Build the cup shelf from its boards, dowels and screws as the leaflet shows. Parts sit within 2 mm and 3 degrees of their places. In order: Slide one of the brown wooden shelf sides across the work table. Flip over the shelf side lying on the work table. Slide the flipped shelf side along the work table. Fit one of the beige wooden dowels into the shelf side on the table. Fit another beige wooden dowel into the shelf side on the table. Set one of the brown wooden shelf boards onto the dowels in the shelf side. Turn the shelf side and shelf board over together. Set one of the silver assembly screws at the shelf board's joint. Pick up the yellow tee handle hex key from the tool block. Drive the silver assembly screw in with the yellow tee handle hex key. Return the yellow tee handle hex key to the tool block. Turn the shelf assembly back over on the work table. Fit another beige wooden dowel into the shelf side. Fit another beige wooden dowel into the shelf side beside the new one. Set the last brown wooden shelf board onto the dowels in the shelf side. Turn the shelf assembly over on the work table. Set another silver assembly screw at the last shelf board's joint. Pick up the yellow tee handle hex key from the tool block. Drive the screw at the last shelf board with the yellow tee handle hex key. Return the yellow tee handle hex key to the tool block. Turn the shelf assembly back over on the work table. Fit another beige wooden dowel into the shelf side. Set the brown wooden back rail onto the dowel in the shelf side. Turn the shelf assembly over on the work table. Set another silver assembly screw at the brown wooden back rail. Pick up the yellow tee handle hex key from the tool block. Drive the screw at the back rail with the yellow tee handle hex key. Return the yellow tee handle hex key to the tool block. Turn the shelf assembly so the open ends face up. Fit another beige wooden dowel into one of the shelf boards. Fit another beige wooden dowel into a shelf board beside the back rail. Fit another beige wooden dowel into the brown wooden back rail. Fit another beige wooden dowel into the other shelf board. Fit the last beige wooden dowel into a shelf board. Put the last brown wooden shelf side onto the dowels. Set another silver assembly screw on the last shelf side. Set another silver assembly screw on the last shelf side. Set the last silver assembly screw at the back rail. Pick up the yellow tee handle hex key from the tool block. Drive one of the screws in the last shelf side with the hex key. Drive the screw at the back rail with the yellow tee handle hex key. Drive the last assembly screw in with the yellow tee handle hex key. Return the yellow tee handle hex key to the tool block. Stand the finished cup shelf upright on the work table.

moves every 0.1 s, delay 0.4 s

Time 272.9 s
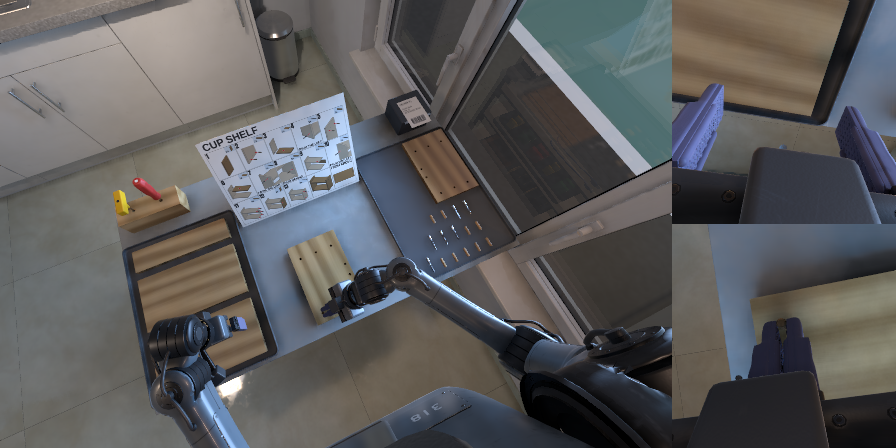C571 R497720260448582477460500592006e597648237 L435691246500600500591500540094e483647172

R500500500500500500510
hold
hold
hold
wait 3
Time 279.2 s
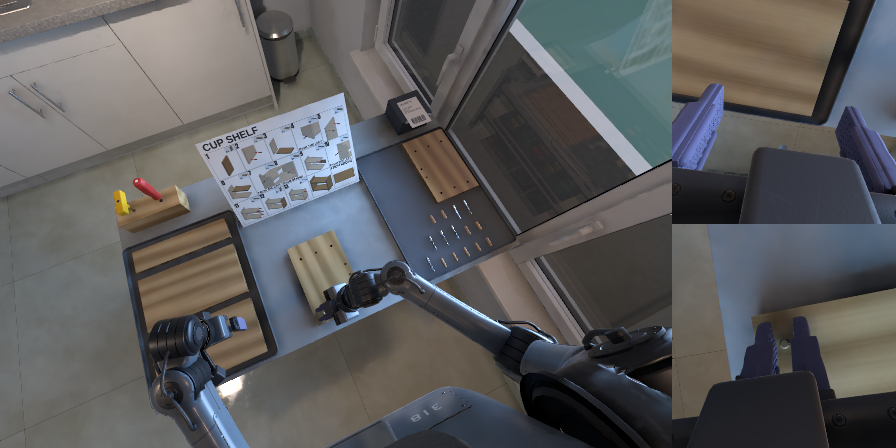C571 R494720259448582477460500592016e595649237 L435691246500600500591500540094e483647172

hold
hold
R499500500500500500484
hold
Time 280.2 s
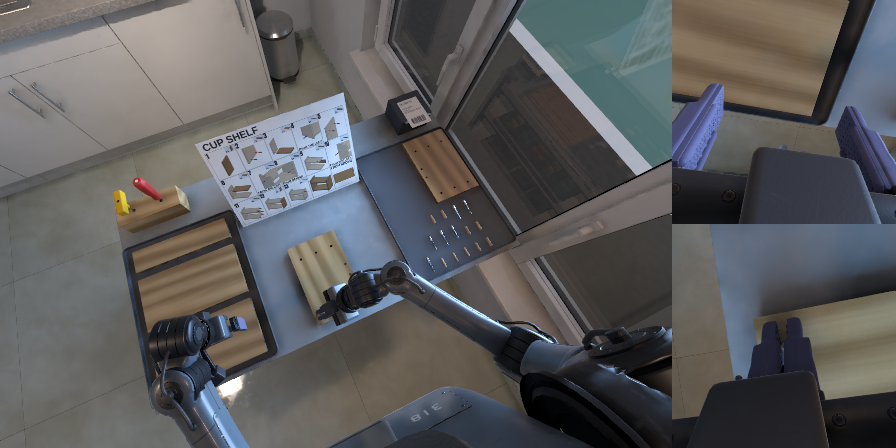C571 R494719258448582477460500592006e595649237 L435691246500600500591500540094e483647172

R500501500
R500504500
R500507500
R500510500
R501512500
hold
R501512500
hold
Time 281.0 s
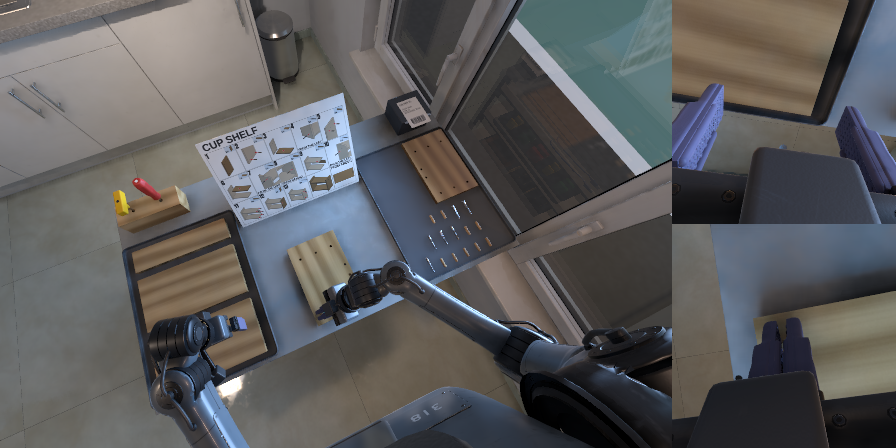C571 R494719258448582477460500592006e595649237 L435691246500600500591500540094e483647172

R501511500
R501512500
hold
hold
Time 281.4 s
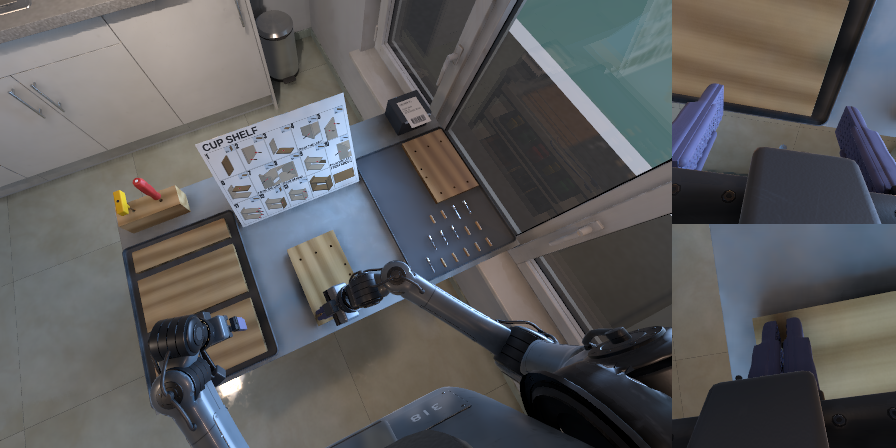C571 R494720258447581477460500592006e595649237 L435692246500600500591500540094e483647172

R501512500
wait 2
R500505500500500499500
R501508500
R500506500501500498500
R500504500501500498520
R500502500
hold
R501500500
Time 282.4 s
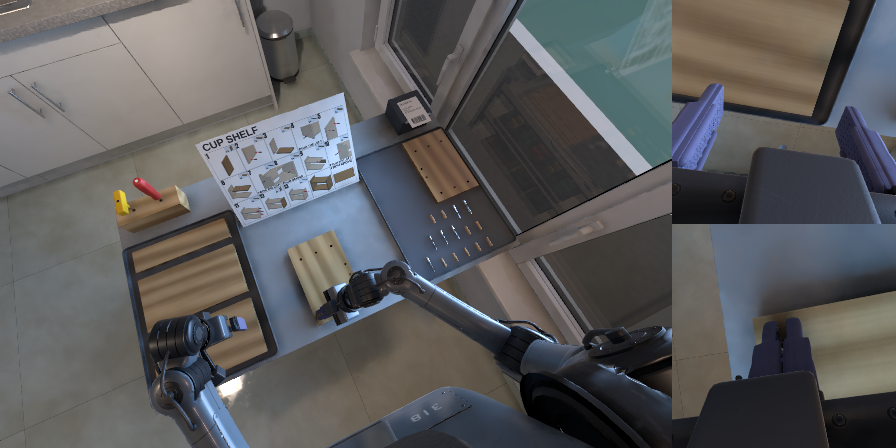C571 R494720258447581477460500591006e595649237 L435691246500600500591500540094e483647172

R502497501
R504489502
R507482504
R510478506501499500500
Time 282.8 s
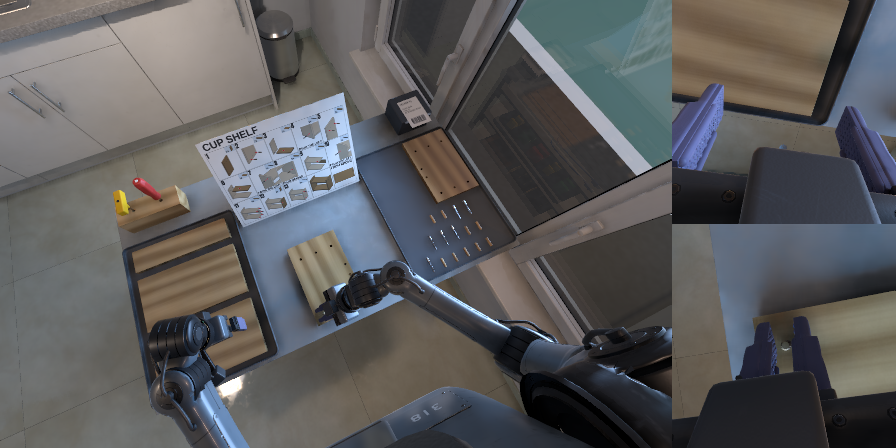C571 R494720258448582477460500591024e595649237 L435691246500600500591500540094e483647172

R513477509502498499500
R519484513506495497500
R524493517509493496500
R528499519511491496500
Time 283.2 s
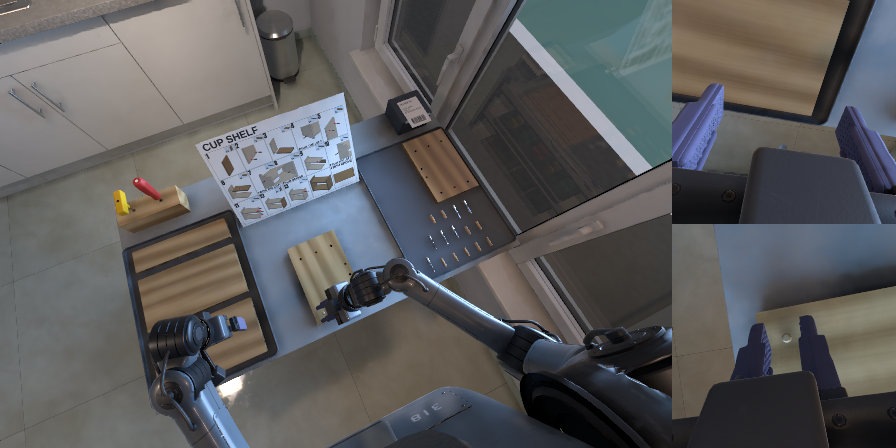C571 R496715259448582477460500592026e597648237 L435691246500600500591500540094e483647172

R529501521513490495500e519492508
R529501522514490495500
R529501521513490495500
R530501522513490494500
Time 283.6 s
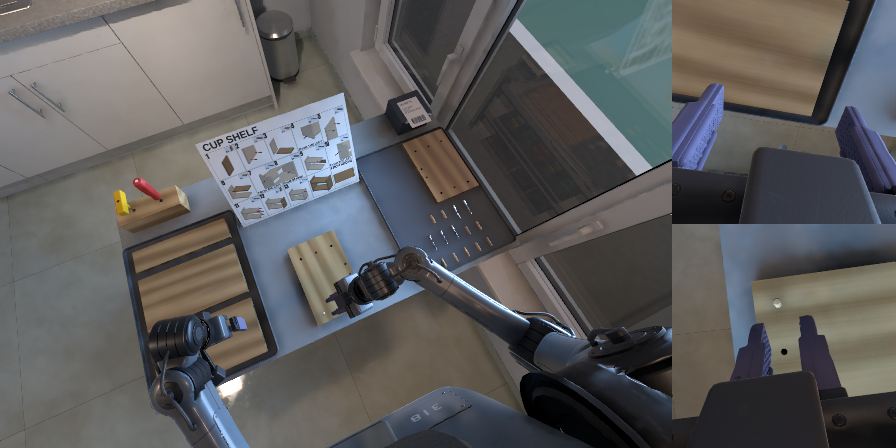C571 R504708265453586482454493588026e603646242 L435691246500600500591500540094e483647172

R529500523513490494500
R528500522513490495500
R528501522513490495500
R528501521513490495500
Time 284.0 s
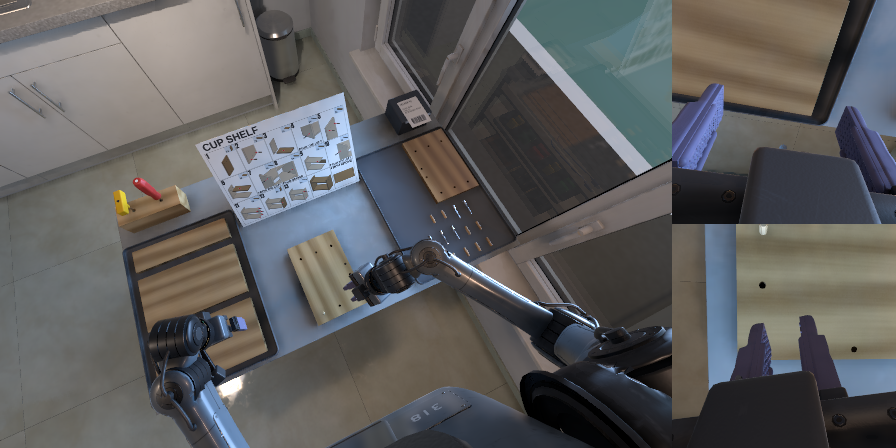C571 R517708274461592493440480577026e612641246 L435691246500600500591500540094e483647172

R527500521513491495500
R527499521513491495500
R528499523513490495500e522478504
R528499523513490495500
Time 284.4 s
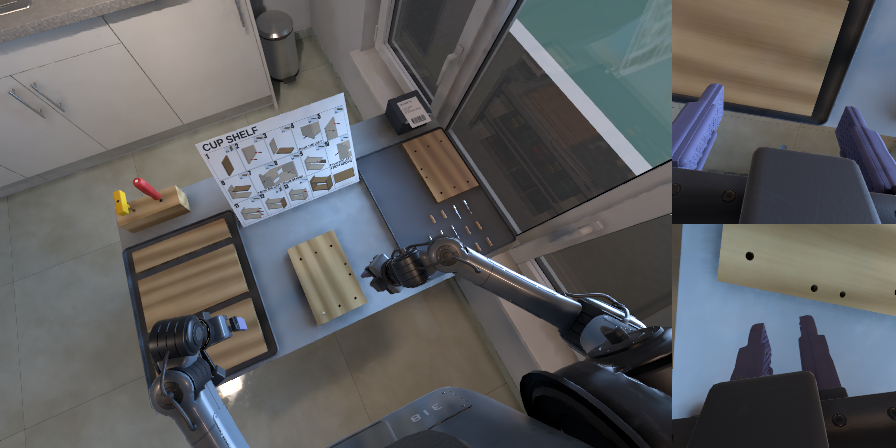C571 R530709284469595506427472562026e622635250 L435691246500600500591500540094e483647172

R528499523513490495500
R528500523513490495500
R528500523514490495500
R529499522514490495500
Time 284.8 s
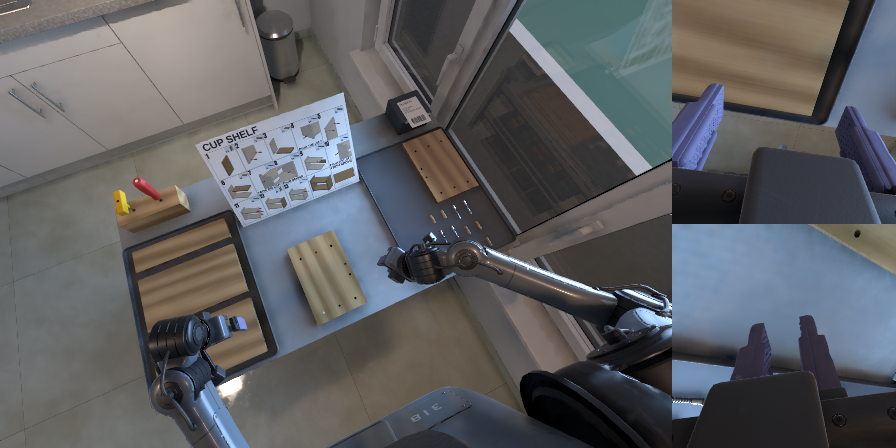C571 R542708294475594521416468544026e632625252 L435691246500600500591500540094e483647172

R528498522514490495500
R528498523514490495500
R528499523513490495500
R527499522513490494500
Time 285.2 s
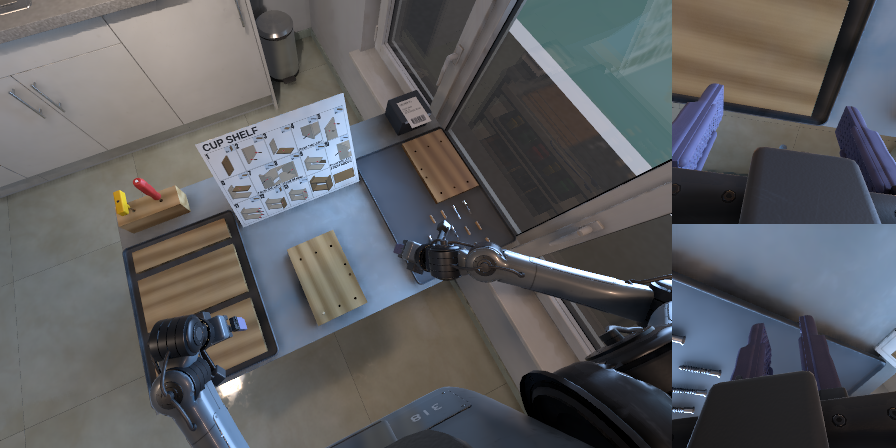C571 R555708305478590536408468523026e640615255 L435691246500600500591500540094e483647172

R526500522514490494500
R522503520514490495500
R519506518513491495500
R516509515513491495500
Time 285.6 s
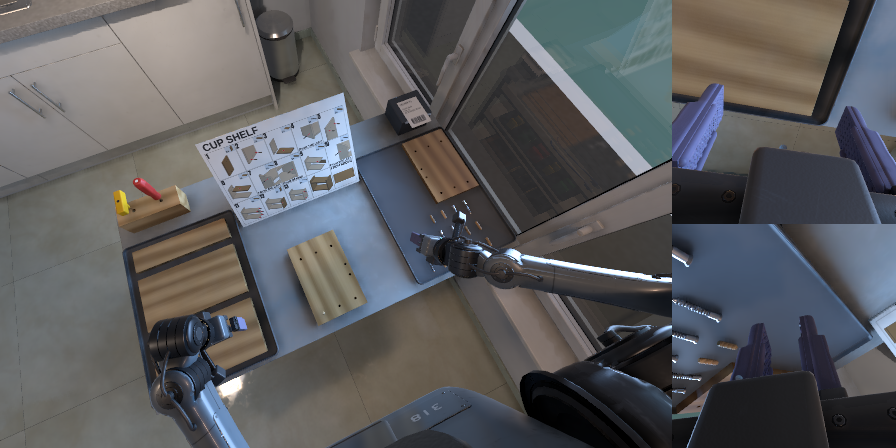C571 R567708315477583551404473502026e645606258 L435691246500600500591500540094e483647172

R514511515513490495500
R513511514513490495500
R511510514512491496500
R509511511510493497500
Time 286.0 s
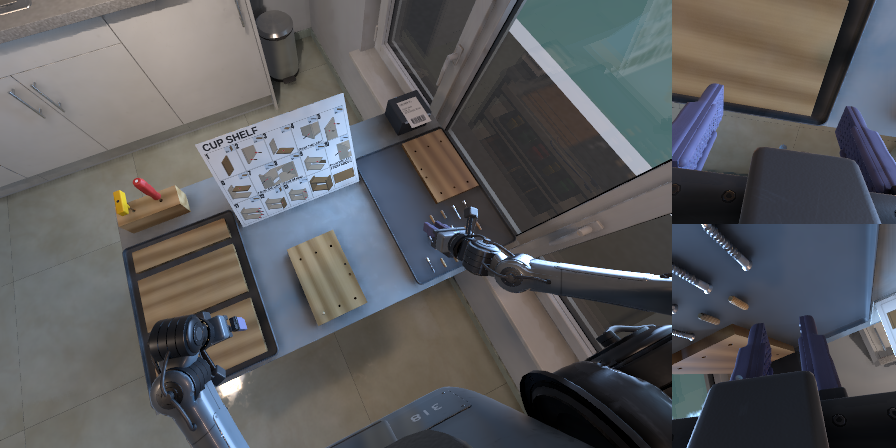C571 R578709324475573563403483482026e646605258 L435691246500600500591500540094e483647172

R508512509508495497500
R505512505504497498500
R501512502
R500509501501500500500
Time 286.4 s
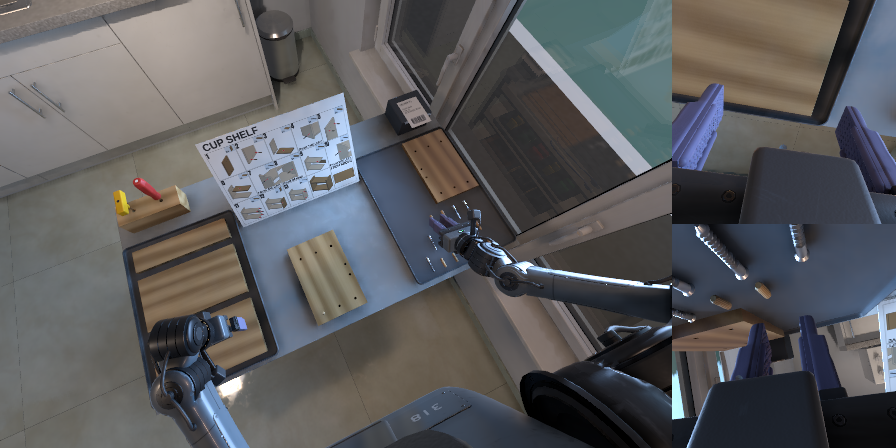C571 R583713330470562572406495466026e643610255 L435691246500600500591500540094e483647172

R500506500
hold
hold
R500500500
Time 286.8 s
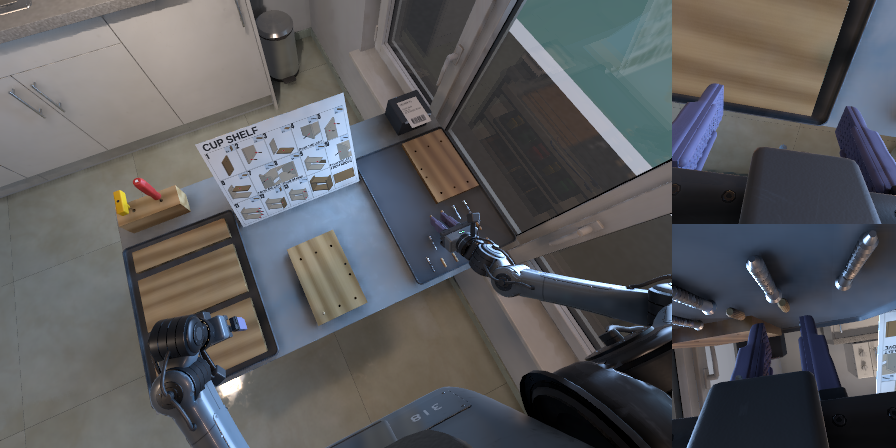C571 R586719333468558575408500460026e640616254 L435691246500600500591500540094e483647172

hold
hold
R499501501
R498502501500499500500
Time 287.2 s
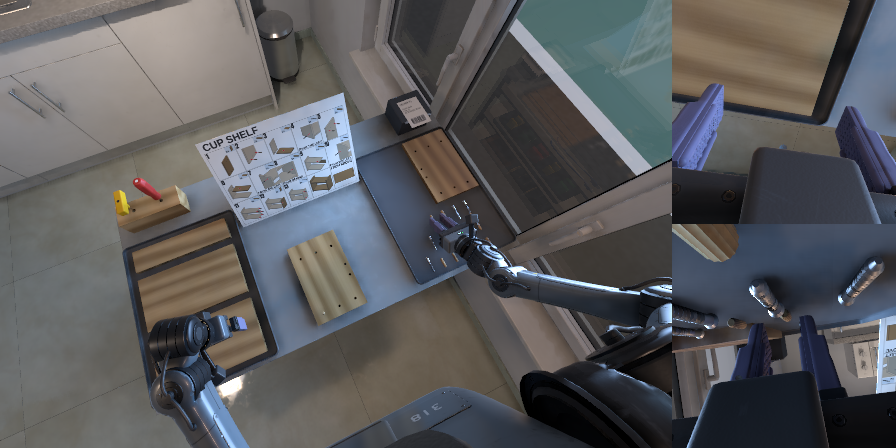C571 R586720333468557576408501461026e639617254 L435691246500600500591500540094e483647172

R497503501
R497503502499499500500
R497502501
R498502501
hold
R500501500
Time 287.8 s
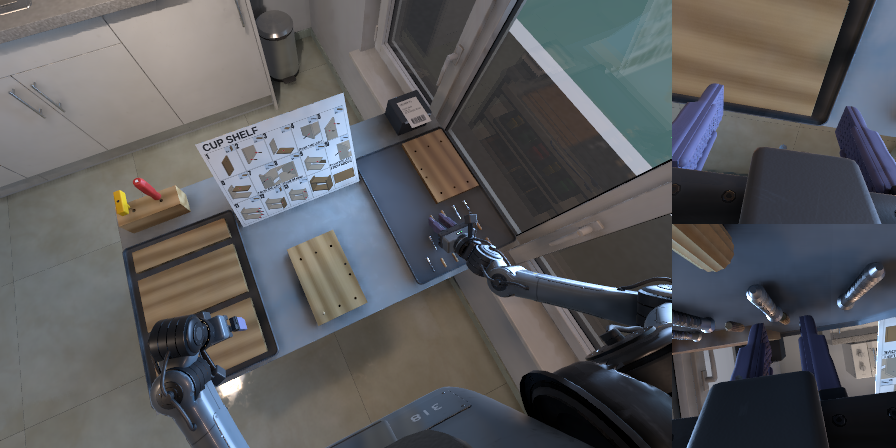C571 R585721333467557575408501460026e638618254 L435691246500600500591500540094e483647172

R500501500
R500502500
hold
R500500500
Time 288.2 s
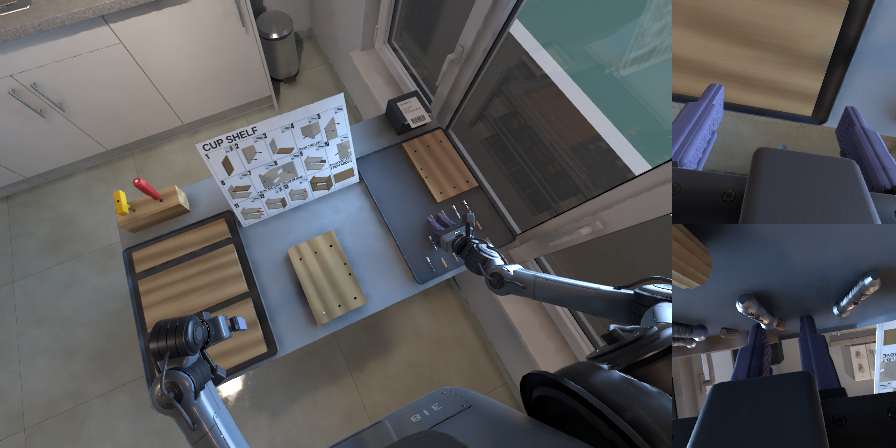C571 R584722334467558575409500459026e638619254 L435691246500600500591500540094e483647172

hold
hold
hold
hold
hold
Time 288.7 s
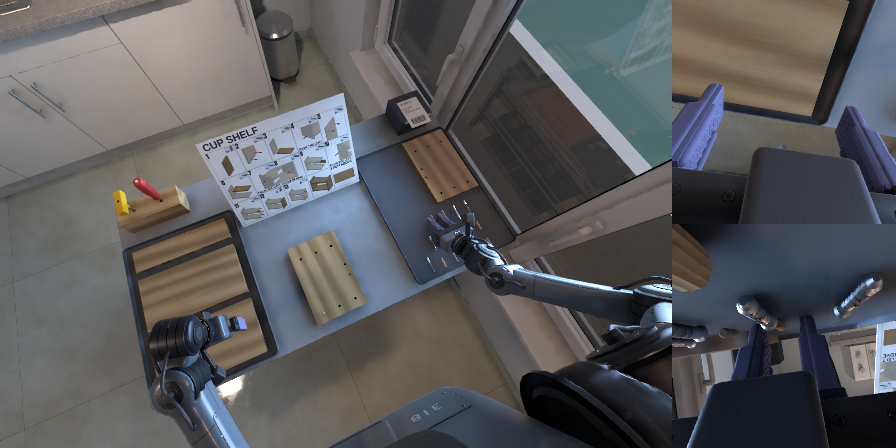C571 R584722334467558575409500459026e637619254 L435692246500600500591500540094e483647172

R500500500500500500494
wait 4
R500500499500500500494
hold
R500500500500500500495
hold
R500500500500500500497
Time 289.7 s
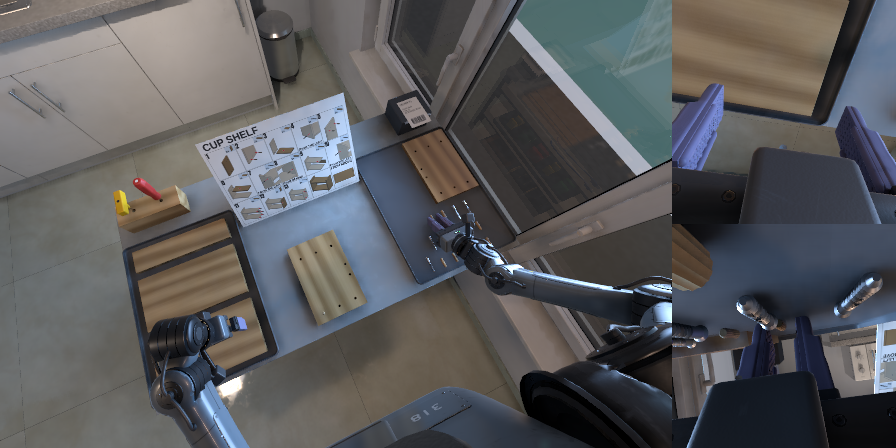C571 R584722334467558575409500459020e637619254 L435691246500600500591500540094e483647172

R500500500
hold
hold
hold
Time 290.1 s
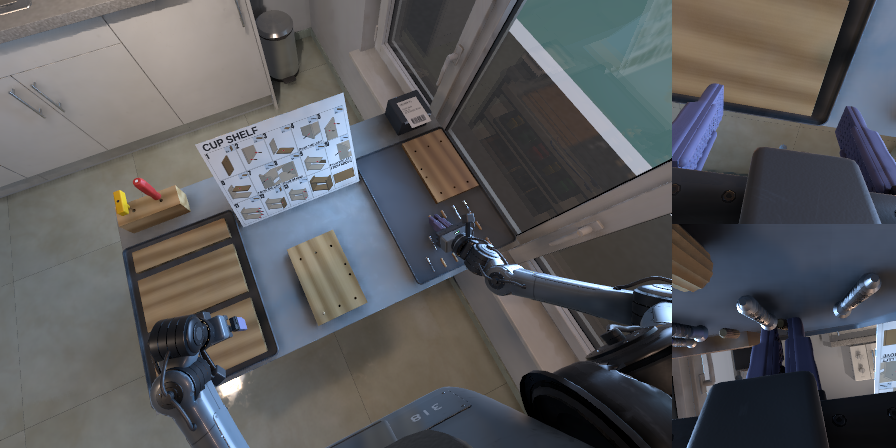C571 R584722334467558575409500459008e638619254 L435691246500600500591500540094e483647172

R500496500
R500492499
R499488497498501501500
R496486495495503502500
R493485492492506503500
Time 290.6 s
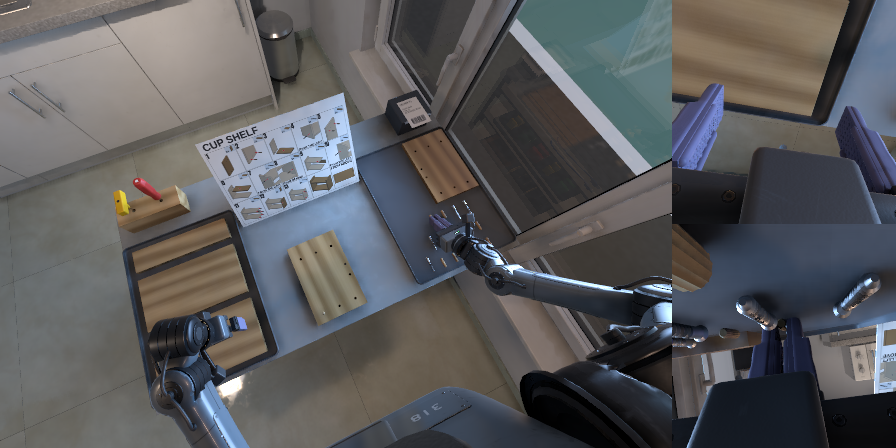C571 R584722334467558575409500459006e638619254 L435691246500600500591500540094e483647172

R490486488489508504500
R488487485488509504500
R488489485488509505500
R487490485488510505500
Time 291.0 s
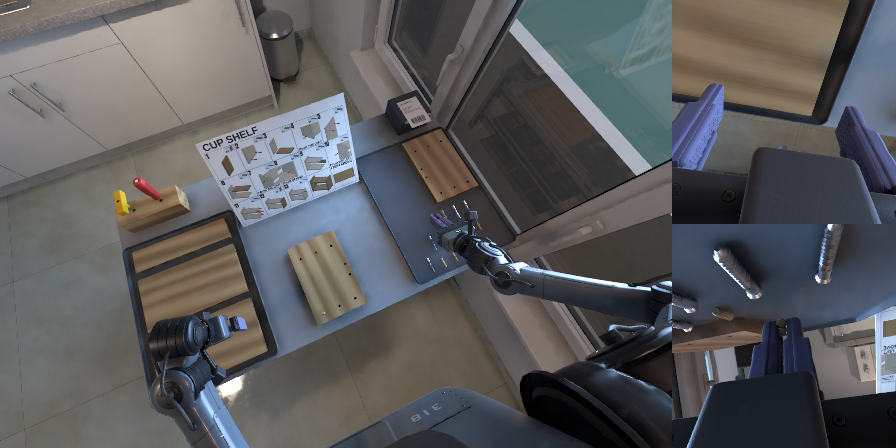C571 R583716332468561573407496463006e641614255 L435691246500600500591500540094e483647172

R487491484487510505500
R486494484487509505500
R485497485488509504500
R483499483488510505500
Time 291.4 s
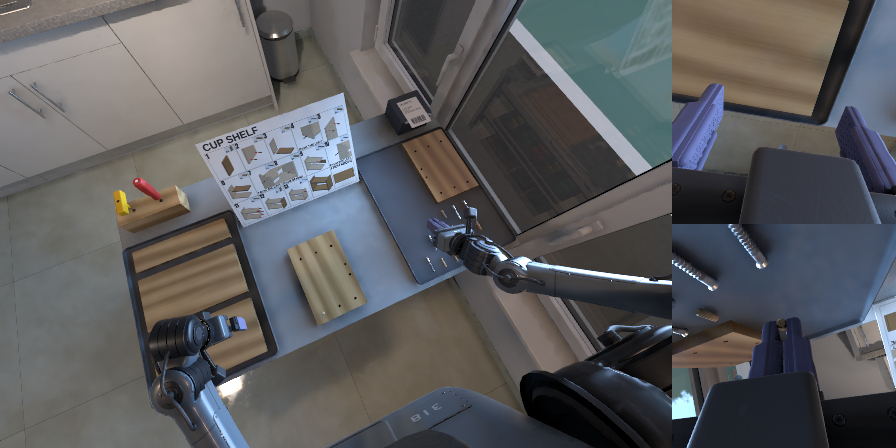C571 R578711325473571565404484478006e645608257 L435691246500600500591500540094e483647172

R481501481487510506500
R482502481486509505500
R482501481486509505500
R482500482487510505500
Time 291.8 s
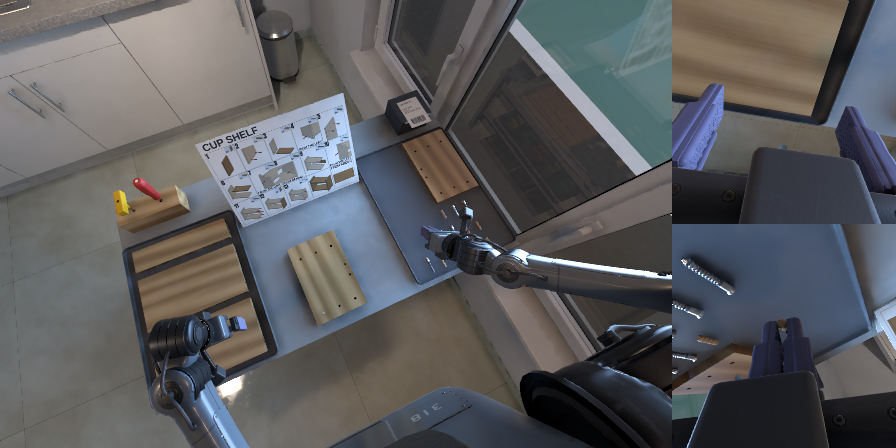C571 R571709318477581554403475496006e645605258 L435691246500600500591500540094e483647172

R483501482488509504500
R482500481487509505500
R482498481487510505500
R483499482487510505500
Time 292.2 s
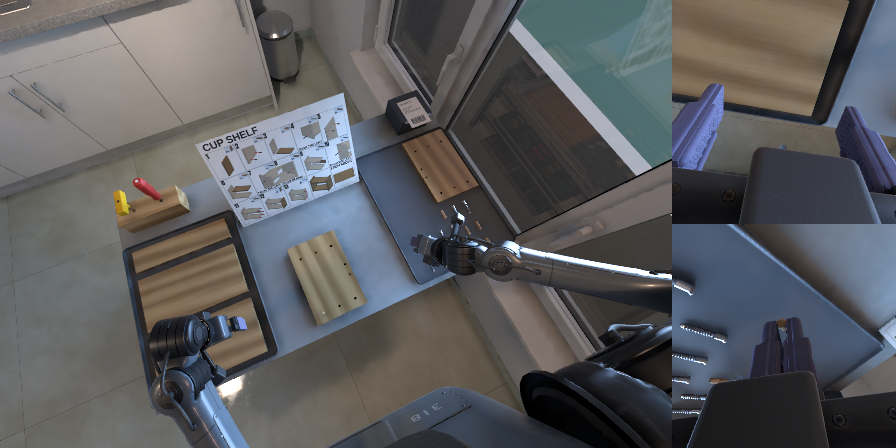C571 R563709310477589540407468517006e644608258 L435691246500600500591500540094e483647172

R483500482487509505500
R482500482487509504500
R481499481487510505500
R482500482487509505500
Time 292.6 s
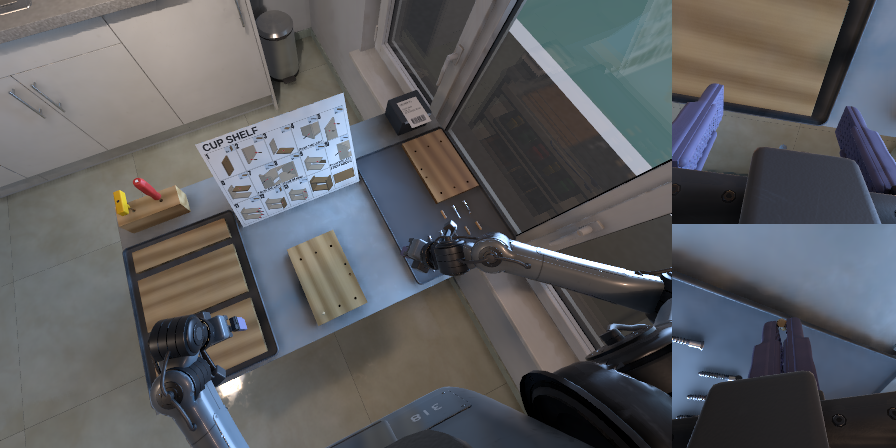C571 R555709301475593526413467537006e641613258 L435691246500600500591500540094e483647172

R483501482487509504500
R482500483487510505500
R481499481487510505500
R481499481487509505500
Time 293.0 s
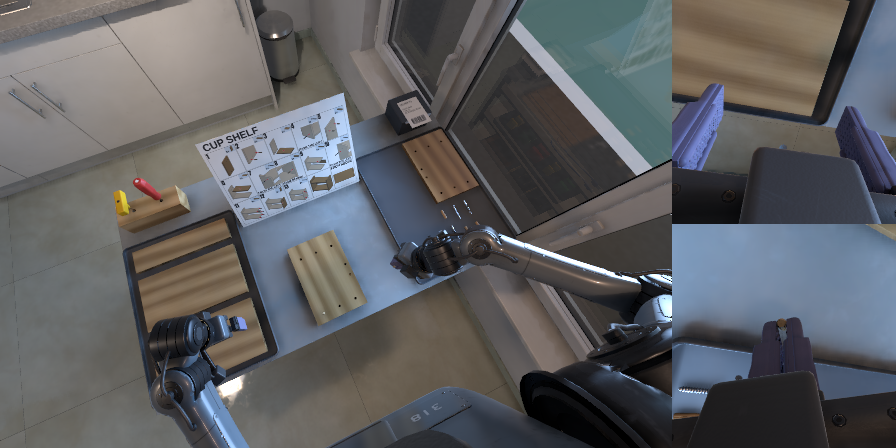C571 R547708293471595511423469555006e636619257 L435691246500600500591500540094e483647172

R480499482487509505500
R481499483487510505500
R481500482488509505500e489512491
R482501483488509505500
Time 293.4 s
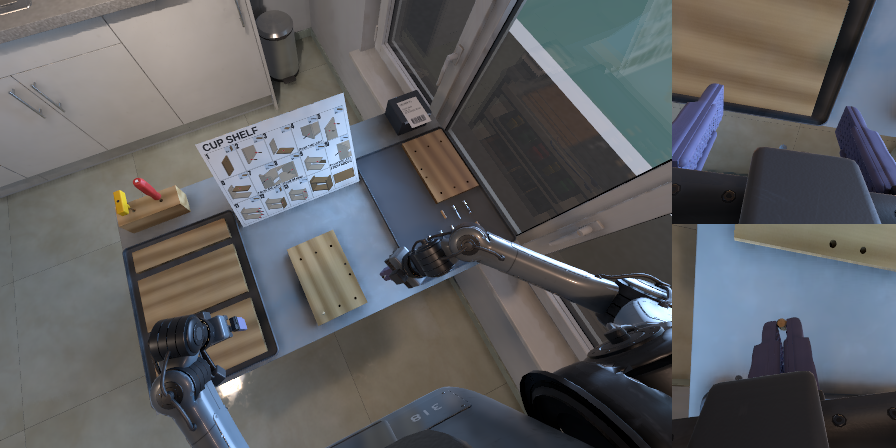C571 R539708285464593497434477572006e631625256 L435691246500600500591500540094e483647172

R482503484488509504500
R483507488490507504500
R485512491492506503500
R489515493494504502500
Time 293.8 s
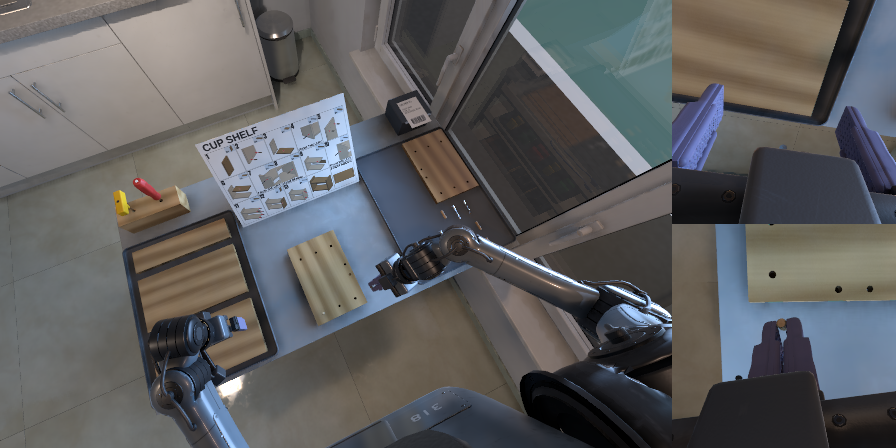C571 R530708277456589485447487584006e626630254 L435691246500600500591500540094e483647172

R492514495496503502500
R496511497
R499508498
R499505500
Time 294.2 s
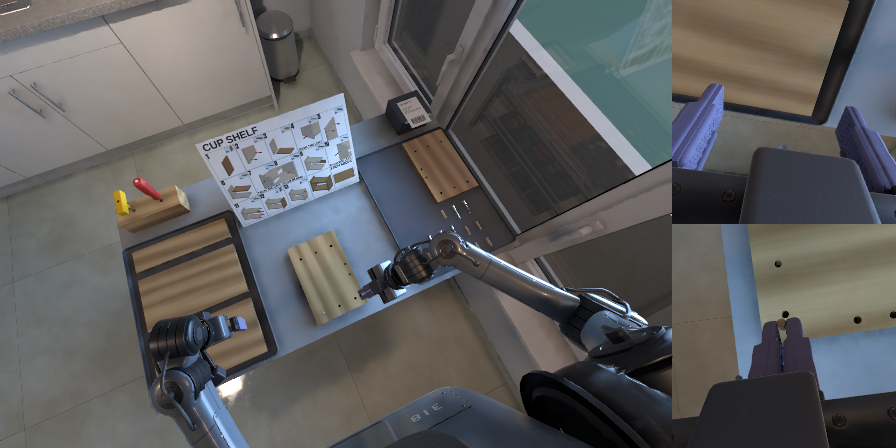C571 R523712272450583478457498590006e621635251 L435692246500600500591500540094e483647172

R500503500
hold
hold
R500500500
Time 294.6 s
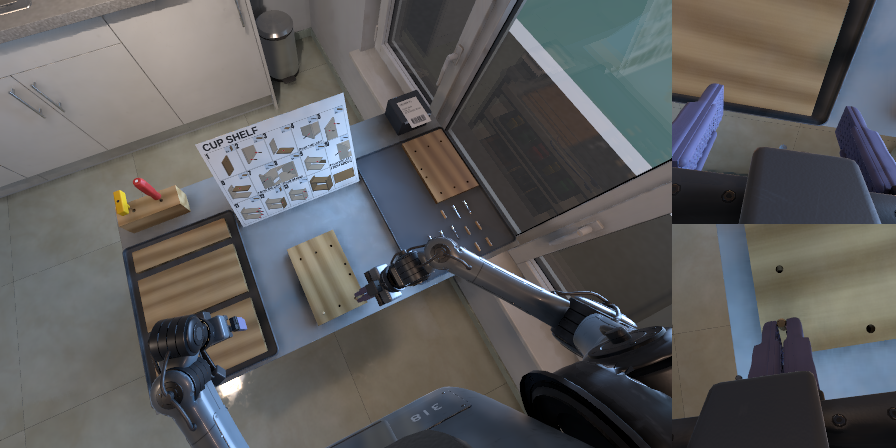C571 R522717270448582477459500591006e618637250 L435692246500600500591500540094e483647172

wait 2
R499500501500500501500
R498501501500500502500
R498501501501500502500
R499500502501500502500
R499500501
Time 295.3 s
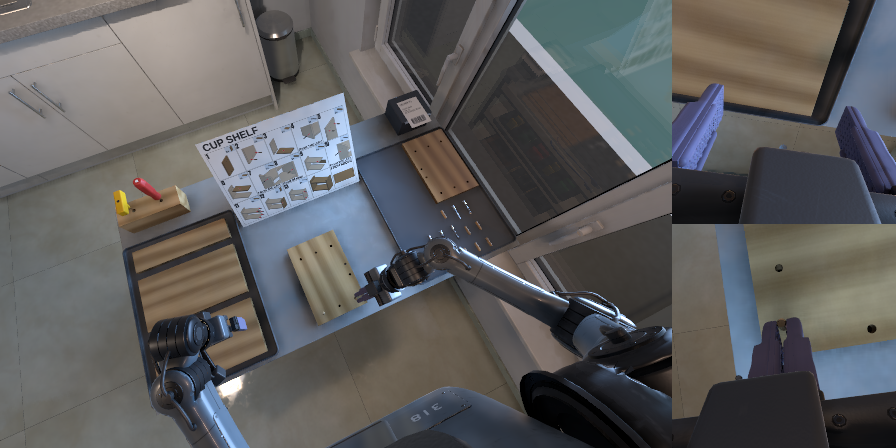C571 R522717270448582477459499591006e618637250 L435692246500600500591500540094e483647172

hold
hold
R501501500
hold
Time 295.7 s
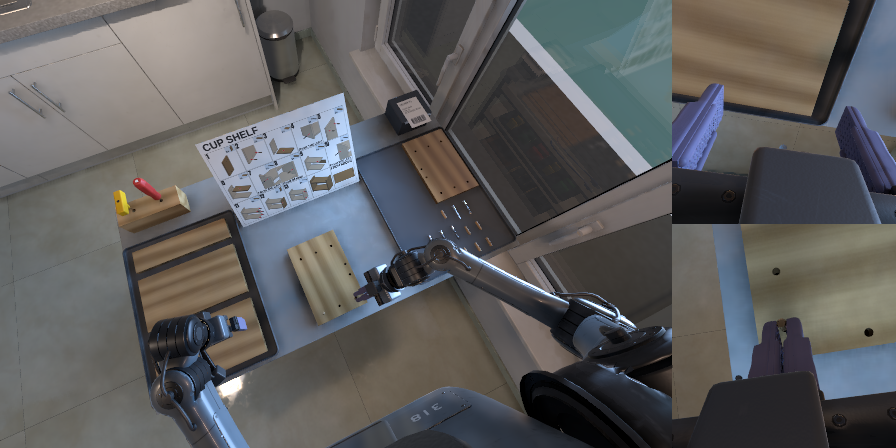C571 R521718271446581477459498591006e618637249 L435692246500600500591500540094e483647172

R500501500
R499502500
R499502500
R500501500
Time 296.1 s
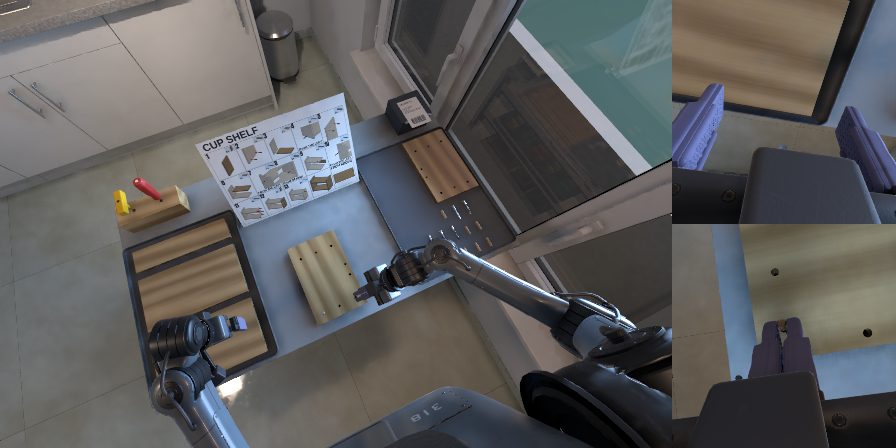C571 R521718271445581477459497591006e618637249 L435691246500600500591500540094e483647172

R501501500
R501502500
R500502500
R500502500
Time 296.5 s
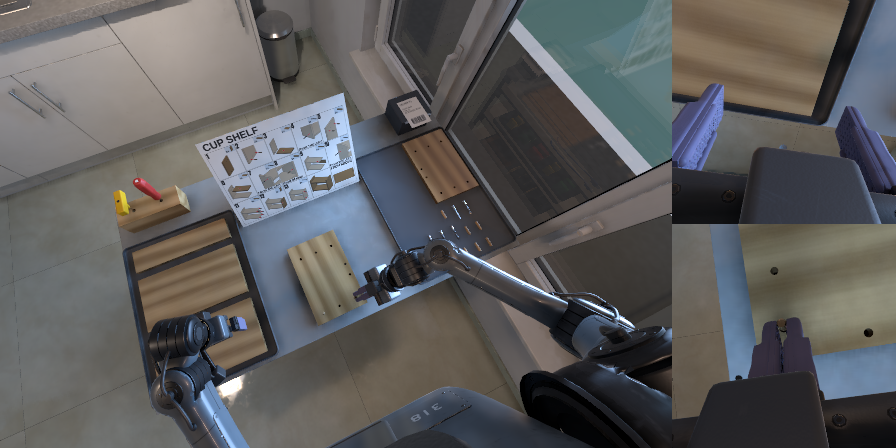C571 R521719271445581477459497591006e618638249 L435691246500600500591500540094e483647172

R500503500
R499503500
R499503500
R499503500
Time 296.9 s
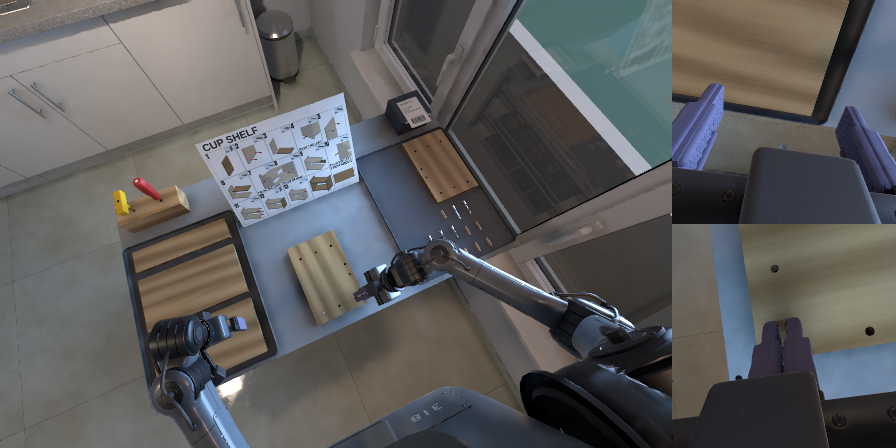C571 R521719271445581477458497591006e618638249 L435692246500600500591500540094e483647172

R499504500
R500503500
hold
hold
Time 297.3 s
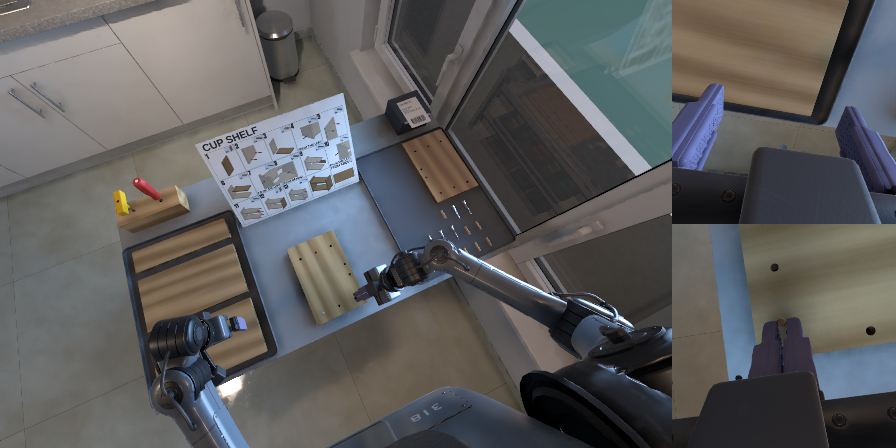C571 R521720271445580477458497591006e617638249 L435692246500600500591500540094e483647172

R500502500500501500510
R499500500
hold
R499499501
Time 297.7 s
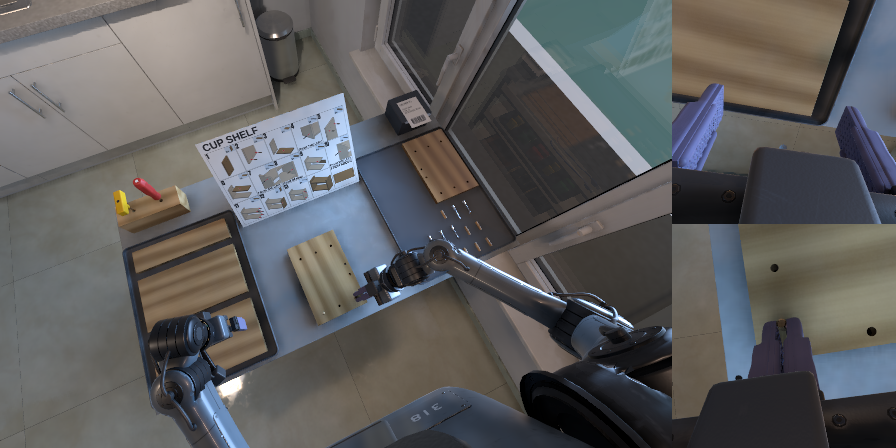C571 R521720271445580477458497591006e617638249 L435692246500600500591500540094e483647172

hold
hold
R499499499
R497498498
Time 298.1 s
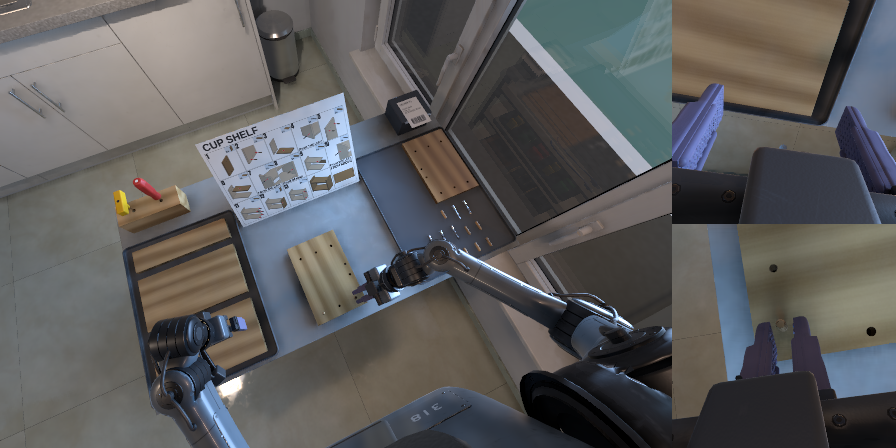C571 R521720271445580477459498591016e617638249 L435691246500600500591500540094e483647172

R495497497
R493496496
R494496496
R496498498
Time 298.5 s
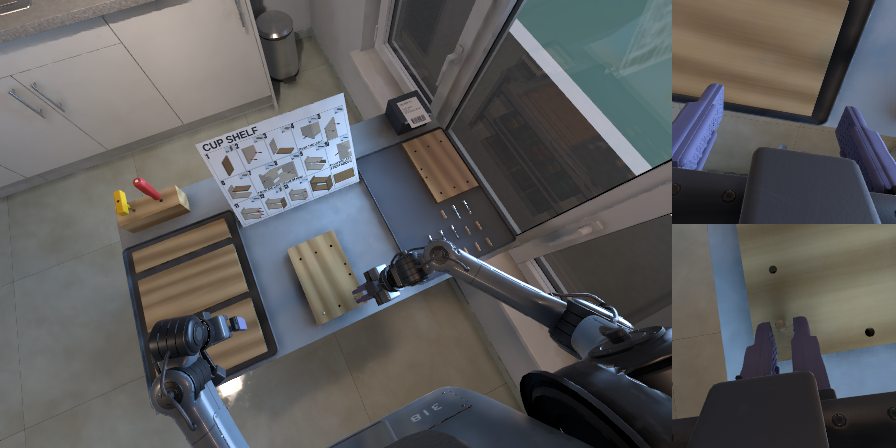C571 R520719271445580478459497591016e617638249 L435691246500600500591500540094e483647172

R498499499
hold
hold
hold
